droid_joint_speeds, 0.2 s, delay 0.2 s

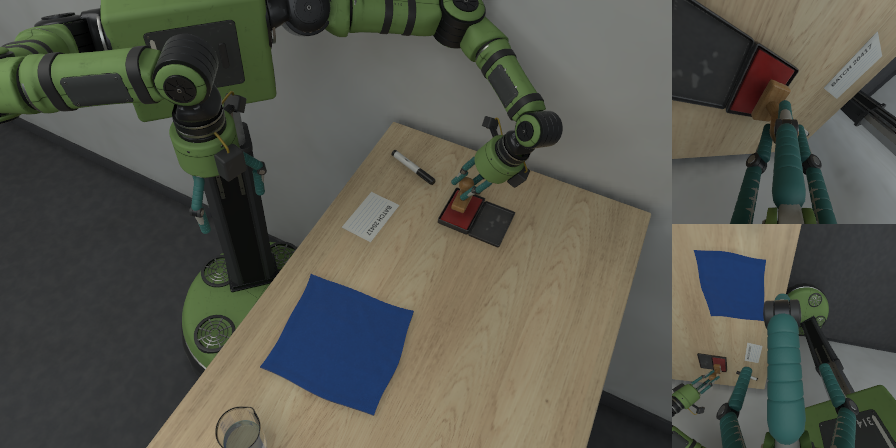R joints 115 14 -91 85 -67 97 -107, 450 -4 350, 0 0 -100, 0 -100 0, 102. L joints 32 82 -47 78 103 -95 9, 310 492 87, -31 -33 -89, 32 -92 22, 30. Torso joints 853. Camera 1007 30 956, -61 15 -78, 26 97 -2

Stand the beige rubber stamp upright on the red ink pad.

[0.00, 0.00, 0.00, 0.00, 0.00, 0.00, 0.00, 0.00, -0.03, -0.04, -0.02, -0.03, -0.02, 0.05, -0.02, 0.75, 0.000]
